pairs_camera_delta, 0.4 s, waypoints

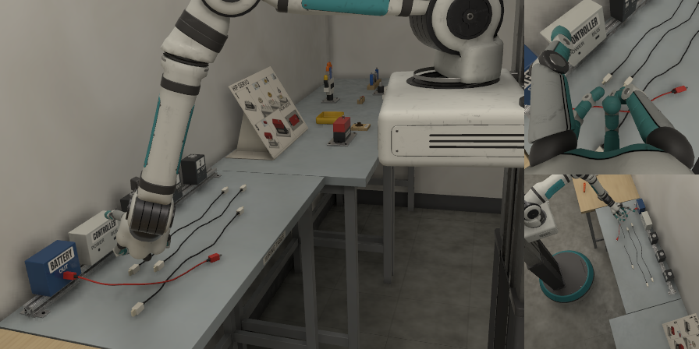R -262 148 1200, -27 33 90, 73 68 -3, 72, tips 0 -91 147, -12 7 125, 12 16 147, 13 -17 93, -19 -6 147. Base. Camera 610, -7 -94 -33

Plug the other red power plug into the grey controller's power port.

position x=+52 y=-2 z=+26 rotation rx=+2.6 ry=+24.9 rz=+6.9 index index_x=-1 index_y=+0 index_z=+0 middle middle_x=+0 middle_y=+1 middle_z=+0 ring ring_x=+0 ring_y=+0 ring_z=+0 little little_x=+0 little_y=-1 little_z=+0
